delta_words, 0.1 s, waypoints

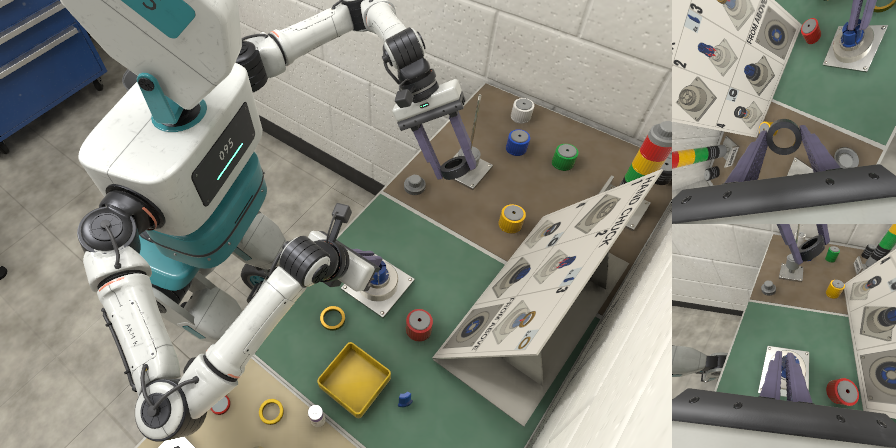R -1 880 544, 39 79 48, 77 0 -64, 9. L 177 818 718, 39 82 -42, -88 46 9, 58. Camera 970, -7 81 58, 100 8 0

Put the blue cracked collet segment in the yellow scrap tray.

R left 4 up 33 tipaway 0 close 2 L up 1 tipaway 0 close 10
